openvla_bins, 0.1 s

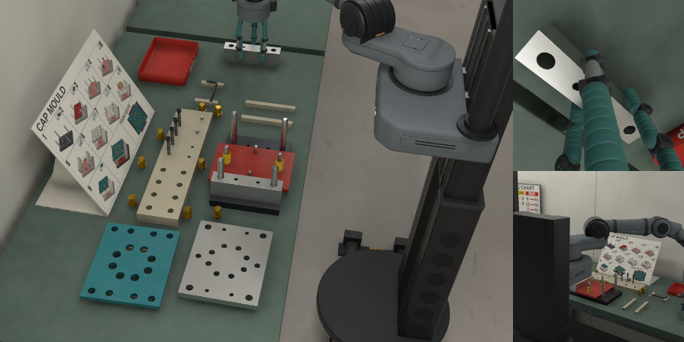R -14 -377 2203, -4 72 69, -12 69 -72, 64. Base. Camera 1304, 4 -72 -70

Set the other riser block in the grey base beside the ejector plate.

128 128 128 128 128 128 121 128 128 128
